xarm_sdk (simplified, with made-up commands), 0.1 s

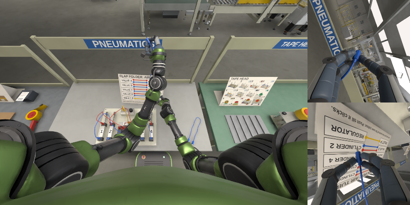R 601 -16 148, 66 58 -47, -64 76 4, 10, tips 0 -14 145, 12 13 147, -12 13 146. L 645 19 632, 94 32 8, 8 -44 90, 0, tips 0 7 143, 12 -15 147, -12 -5 144. Base. Head 0 60. Camera 100 -1 937, 50 0 -87, 0 -100 0
right.set_servo_cartesian([600.8, -16.1, 148.1, 175.1, 61.7, -144.2])
right.set_gripper_position(67)
right.move_thumb(0.0, -14.0, 145.0)
right.move_index(11.5, 13.0, 146.5)
right.move_middle(-11.5, 12.9, 146.2)
left.set_servo_cartesian([644.6, 19.3, 632.4, 85.2, -25.9, 110.8])
left.set_gripper_position(0)
left.move_thumb(0.0, 6.6, 143.4)
left.move_index(11.5, -15.2, 147.4)
left.move_middle(-11.5, -4.7, 144.0)
base.move(0.0, 0.0, 0.0)
head.move(0.1, 59.9)

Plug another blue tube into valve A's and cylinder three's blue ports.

right.set_servo_cartesian([600.8, -16.0, 148.1, 175.1, 61.7, -144.1])
right.set_gripper_position(24)
right.move_thumb(0.0, -12.6, 145.0)
right.move_index(11.5, 11.0, 146.5)
right.move_middle(-11.5, 8.9, 146.2)
left.set_servo_cartesian([644.5, 19.4, 632.5, 85.2, -25.9, 110.8])
left.move_thumb(0.0, -6.4, 137.0)
left.move_index(11.5, 0.8, 141.0)
left.move_middle(-11.5, 2.2, 140.8)
base.move(0.1, 0.1, 0.0)
